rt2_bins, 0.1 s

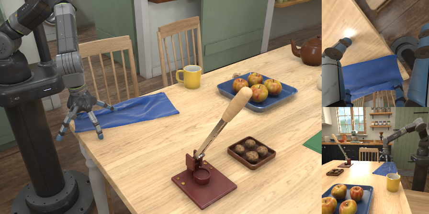R 506 148 14, -1 9 -100, -99 -10 0, 150, tips 0 -80 147, 114 0 129, 0 86 146, -114 0 129. Camera 1381 -106 603, -72 47 -51, 56 82 -4

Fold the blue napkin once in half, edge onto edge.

0 128 128 128 128 128 128 0 128 128 128 128 128 128 128 128 128 128 128 128
